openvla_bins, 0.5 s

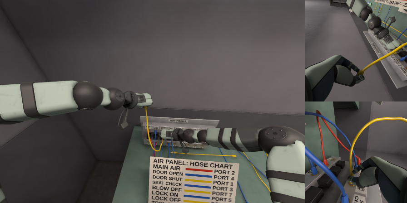R 70 218 671, -12 23 97, -99 -10 -10, 1, tips 15 30 104, 14 50 106, 5 36 58, -9 34 52. L -36 21 487, -7 25 97, -95 27 -13, 3, tips 13 -29 105, 13 -50 105, 5 -38 53, -8 -36 47. Base. Camera 1598, 0 -82 -57

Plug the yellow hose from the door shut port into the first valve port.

129 125 131 128 128 128 0 127 129 128 128 126 128 128 128 128 128 128 128 128 128 129 128 128 128 0 128 128 128 128 127 129 128 128 128 128 128 128 128 128 128
